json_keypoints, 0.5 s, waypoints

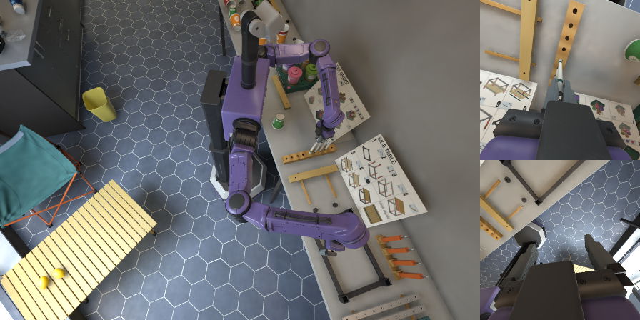R 412 -573 432, 0 0 -100, 0 -100 0, 94. L 455 -32 214, 1 0 -100, -49 87 0, 11. Base. Camera 131 -691 1264, -7 40 -91, 99 17 0
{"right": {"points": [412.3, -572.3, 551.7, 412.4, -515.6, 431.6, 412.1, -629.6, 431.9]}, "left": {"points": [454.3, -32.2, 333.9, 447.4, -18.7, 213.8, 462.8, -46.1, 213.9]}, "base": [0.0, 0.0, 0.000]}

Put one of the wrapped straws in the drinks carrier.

{"right": {"points": [411.9, -572.1, 551.9, 412.0, -515.4, 431.8, 411.8, -629.4, 432.1]}, "left": {"points": [453.5, -32.5, 378.0, 447.6, -20.7, 257.9, 461.0, -44.8, 258.1]}}
